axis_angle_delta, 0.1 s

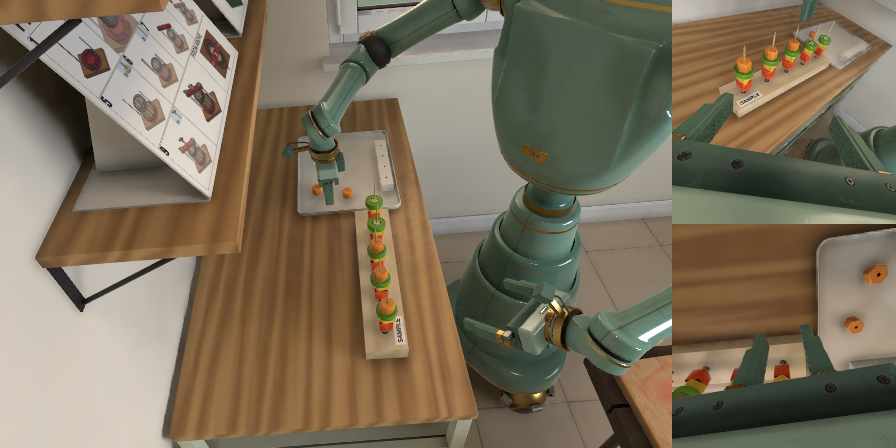R 465 -339 893, 0 1 -100, -52 -85 -1, 38. L 486 162 972, 5 -89 -45, -100 -5 0, 110. Camera 986 400 1719, -41 -56 -72, -77 64 -6

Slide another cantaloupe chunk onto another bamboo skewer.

right position: -1.8 -3.9 -1.7; rotation: -0.06 0.09 0.99 4.5
left position: 0.0 0.0 0.0
